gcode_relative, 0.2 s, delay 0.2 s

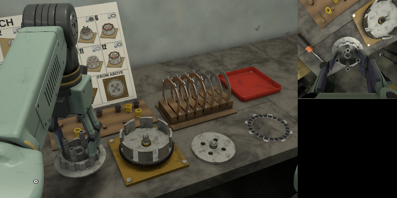R 633 190 124, 0 0 -100, -66 -76 -1, 60. Base. Camera 167 286 538, 71 -41 -57, -51 -86 -3

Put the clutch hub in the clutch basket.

G91 G1 X1.6 Y-36.4 Z1.9 A-0.3 B0.1 C-4.0 S52.8
